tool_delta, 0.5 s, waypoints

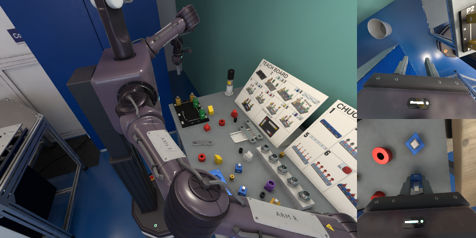R 259 679 62, 0 100 0, 0 0 -100, 27. L -53 564 1170, -1 100 0, -25 0 -97, 46. Base. Camera 707, -7 66 75, 99 11 0

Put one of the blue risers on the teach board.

R501488427499501500473 L500500500 B500500500
